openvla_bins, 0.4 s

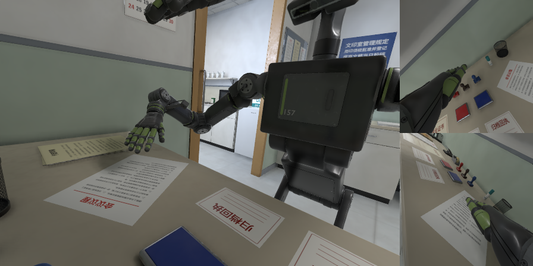R -149 64 579, -1 100 2, -6 2 -100, 29, tips 56 104 75, 26 143 98, 4 153 102, -18 145 97, -40 123 85. L 22 -118 259, -6 97 23, 71 -12 69, 29, tips 56 -104 75, 27 -143 98, 5 -153 102, -17 -145 98, -40 -122 87. Camera 1055, 6 -97 -23

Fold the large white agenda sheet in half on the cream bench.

128 130 130 128 128 128 79 128 128 128 128 128 128 128 128 128 128 128 128 128 128 128 128 128 128 128 128 128 72 128 128 128 128 129 129 128 128 128 128 128 128 128 128 128
